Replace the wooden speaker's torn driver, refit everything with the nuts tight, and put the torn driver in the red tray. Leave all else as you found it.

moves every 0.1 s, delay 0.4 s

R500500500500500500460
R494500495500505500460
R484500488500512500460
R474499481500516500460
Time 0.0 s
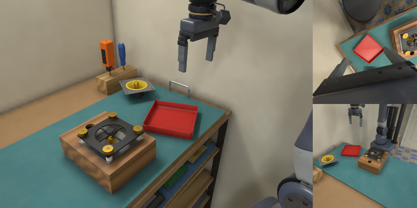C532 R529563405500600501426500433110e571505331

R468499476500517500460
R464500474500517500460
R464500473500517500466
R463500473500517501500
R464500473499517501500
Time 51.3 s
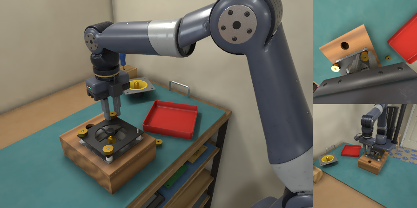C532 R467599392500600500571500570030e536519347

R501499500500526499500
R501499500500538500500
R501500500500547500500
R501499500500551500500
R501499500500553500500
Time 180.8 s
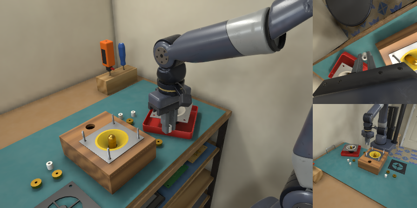C532 R509603382500600501420500440015e565506331

hold
hold
R500500501
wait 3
R498487499500495500500
R494475498500490500500
R482471494500488500500
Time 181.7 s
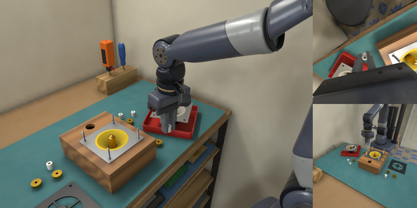C532 R509604382500600500420500440015e564506331

R470474491499487500500
R462483490499487500500
R461492489500488500500
R470498491500488500500
R480500494500488500500
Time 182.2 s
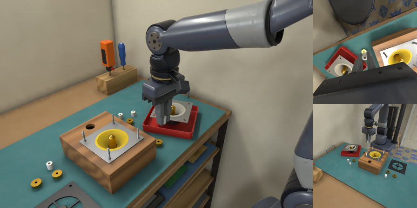C532 R501592380500600500431500427015e564506330

R491501498500493501500
hold
hold
R501499500
hold
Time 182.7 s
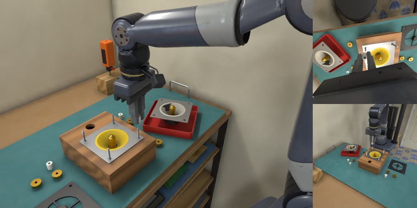C532 R487591376500600500447500415015e555508333

hold
R501505499
R502510498
R502511499
R502509499
R501506500
R501505500
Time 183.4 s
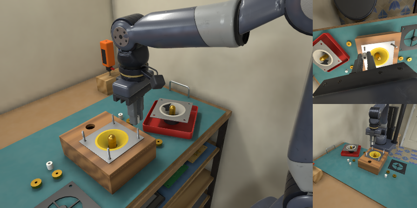C532 R487592376500600500447500415015e555508333

R501505500
R501505500
hold
hold
hold
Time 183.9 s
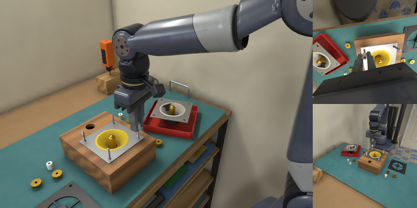C532 R487597375500600500447500415015e554508333

R501509500
R501517500
R501517500
R501511500
R500506500
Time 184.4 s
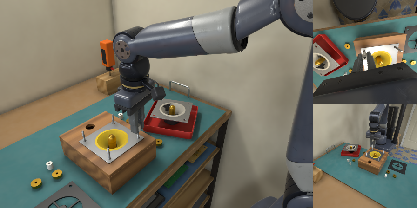C532 R487599375500600500447500415015e554509334

R501502500500500500515
R501501500
hold
hold
hold
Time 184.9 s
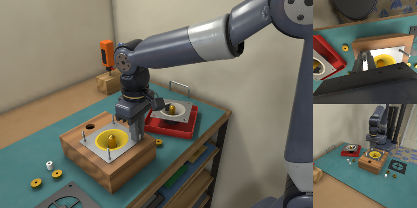C532 R487605375500600500447500415015e552509335

hold
R501483500500501500500
R500468502500503500500
R495466513500504500500
R490473527499504500500
R486486539499503500500
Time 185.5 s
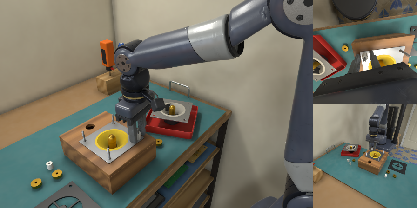C532 R487604375500600500447500415030e553509335

R483495546500503500500
R481500550501504500500
R482501549501504500500
R482501549500503500500
R481504549500503500500
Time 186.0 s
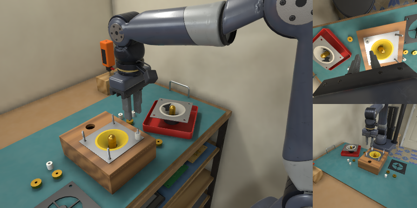C532 R482591388500600499442500419030e547513342

R483514544501504501500
R486526538501504501500
R490536528501504500500
R494541517500503500500
R498535508500503501500
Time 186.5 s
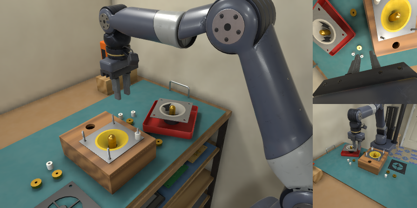C532 R471594417500600500436500423030e533527360

R500523503501503501500
R501511500501502500500
hold
hold
hold
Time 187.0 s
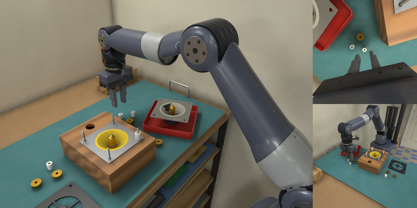C532 R467611426500600499431500427030e527537368

hold
hold
hold
R501499499
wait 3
R501507499500503500500
R501515499500506500500
R501520499500507500500
R501518500500507501500
R501514500500508501500
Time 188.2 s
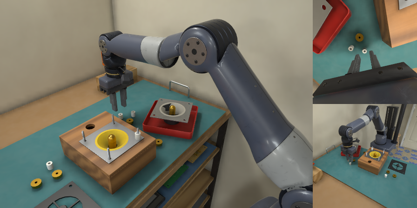C532 R467613426500600500430500428030e527537368

R501509500500507500500
R501504499500504500500
R501502499
hold
hold
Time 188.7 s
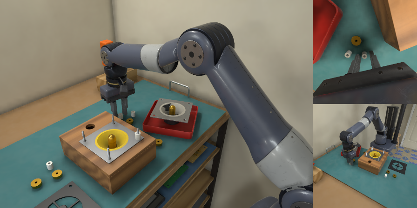C532 R467622426500600500421500439030e526539369

R501499500500500500470
hold
hold
hold
R501497500500499500500
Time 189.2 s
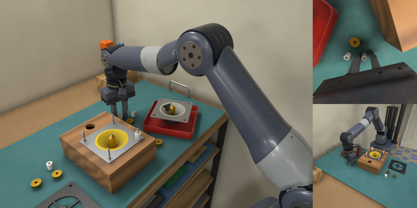C532 R467623425500600500420500440029e525539369

R501489500500493500500
R501479500500488500500
R501468499500485500500
R501461499500485500500
R501464500500485500500
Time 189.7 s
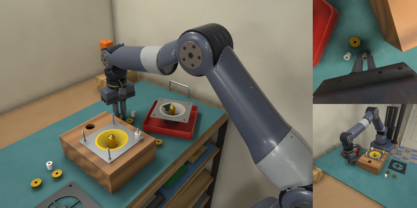C532 R467623426500600500421500439015e526539369

R501473500500486500500
R501484500500491500500
hold
hold
hold
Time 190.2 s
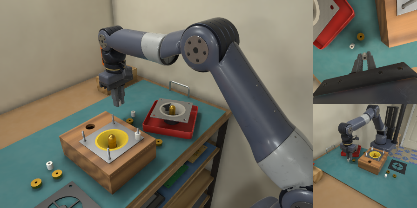C532 R467605426500600500443500418015e528536367

R501487497
R501475492
R501470480
R501473468
R501481458
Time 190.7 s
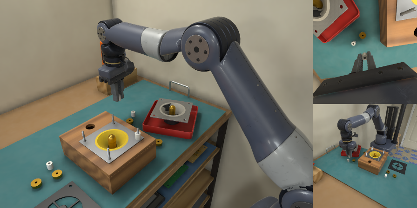C532 R467601425500600500445500417015e528535367

R501491454
R500497454
R500499458
R501500468
R502500478
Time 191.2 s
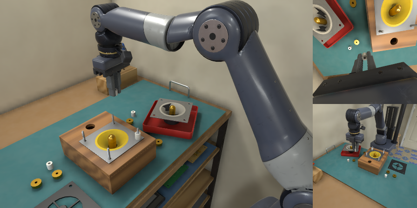C532 R467590408500600500445500417015e533524355

R502500490
R501500497
hold
hold
hold
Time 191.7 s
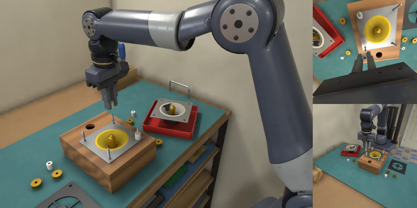C532 R467590393500600500445500417015e537519346

R501504499
R502509498
R502511498
R502509499
R501507500
R501505500
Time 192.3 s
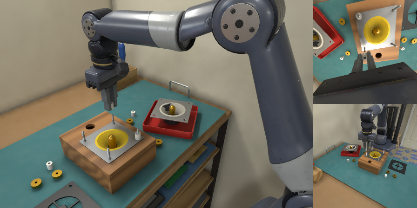C532 R467592392500600500445500417015e536519346

R501504500
R501504500
R501503500
hold
R501499500
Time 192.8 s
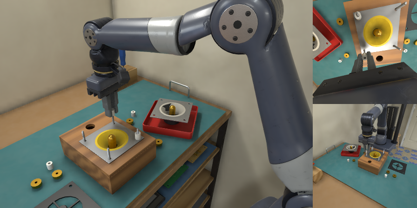C532 R467597392500600500445500417015e536519347

hold
R501500500
R501508500
R501516500
R501516500
R501511500
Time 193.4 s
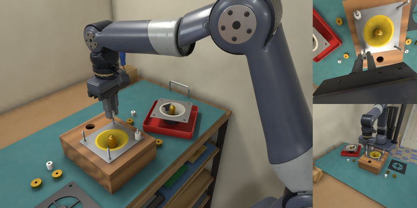C532 R467598392500600500445500417015e536519347

R501505500
R501503500500500500515
hold
hold
hold
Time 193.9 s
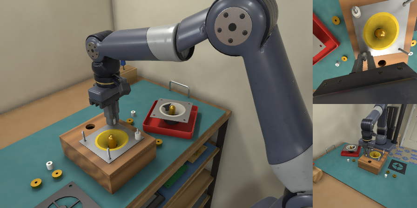C532 R467604392500600500445500417015e534520348

hold
hold
R501484499500498500500
R499470498500496500500
R491466493500495501500
R481472487500495500500
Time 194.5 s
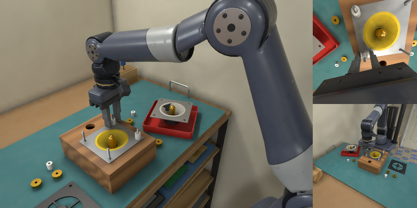C532 R467605392500600500445500417030e534520348

R470483480500495500500
R462494475500495500500
R458499473500495500500
R458500472500496500500
R458502473500496500500
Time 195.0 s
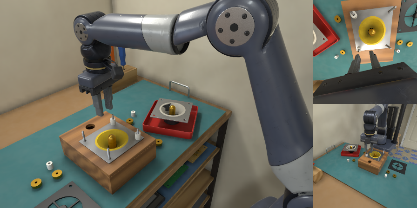C532 R459591387500600500452500412030e532521345

R459505473500495501500
R464516476500495501500
R470527480500495501500
R479536487500495501500
R488539492500495501500
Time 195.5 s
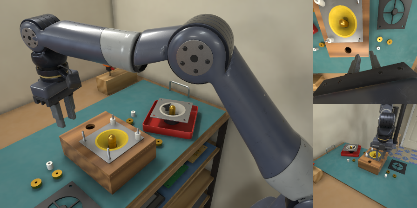C532 R436592373501600500460501408030e515533342

R496531496499496500500
R500521498499496500500
R501510500500497501500
hold
hold
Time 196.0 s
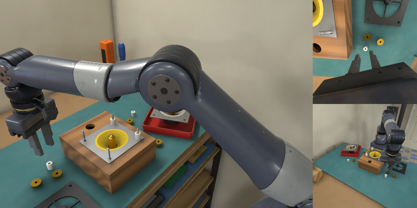C532 R425610366501600500468500405030e506544341

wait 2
R501507500
R501515500
R501520500
R501519500500499500500
R501514500
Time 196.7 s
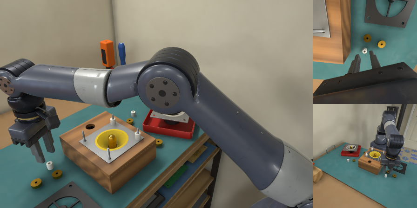C532 R425613366500600500471500404030e505544341

R501508500
R501504500
hold
R502500500
R502499500500500500470
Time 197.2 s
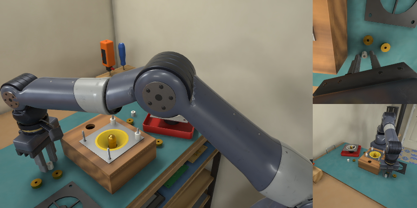C532 R425622366500600500472500404030e504546341

hold
R501499500
hold
hold
hold
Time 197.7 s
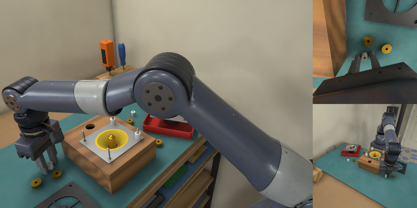C532 R425623366500600500472500404024e504546341

R501497500
R501489500500502500500
R501479500500504500500
R502467500500505500500
R501461500500505500500
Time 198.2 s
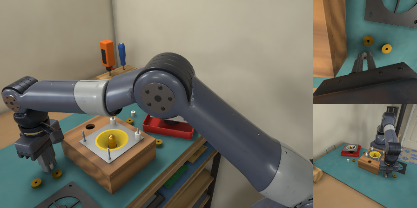C532 R425623366500600500472500404015e504546341

R501463500500505500500
R502472500500505500500
R502485500
hold
hold
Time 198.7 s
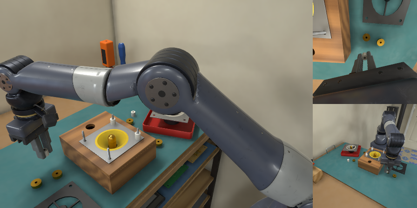C532 R425607366500600500463500407015e506544341

hold
R504485501
R510472502
R523468506
R537473510
R545482513
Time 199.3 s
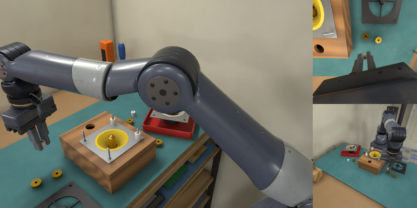C532 R425603366500600500461500408015e506543341

R546492514
R535499510
R525500507
R513500503
hold
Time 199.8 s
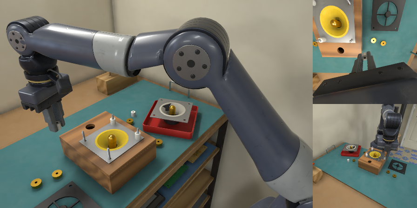C532 R443590371500600500461500408015e522526341

R501499500
hold
hold
R501505499
R501510498
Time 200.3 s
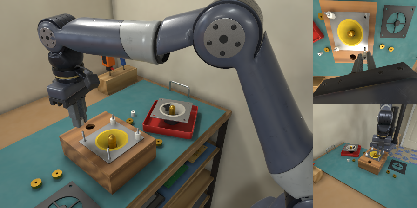C532 R450591373500600500461500408015e527522340

R501510499
R502508500
R502506500
R501505500
R501504500
R501504500
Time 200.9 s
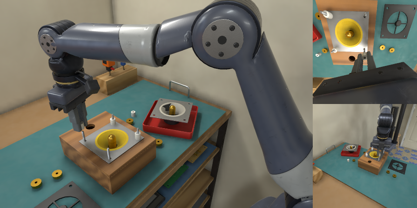C532 R450595373500600500461500408015e527523340

R501504500
hold
hold
R501508500
R501516500
